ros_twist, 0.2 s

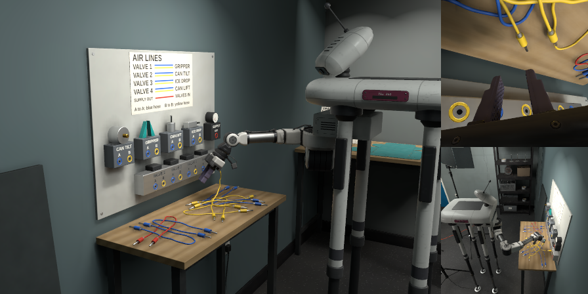R 783 -12 972, 41 45 -79, -74 67 0, 31. Base. Camera -270 1587 1491, 50 -84 -19, -86 -51 0

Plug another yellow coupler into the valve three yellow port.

twist: {linear: {x: 0.007, y: 0.032, z: -0.138}, angular: {x: 0.02, y: -0.02, z: 0.14}}
gripper: {position: 0.031}
cmd_vel: {linear: {x: 0.000, y: 0.000}, angular: {z: 0.00}}
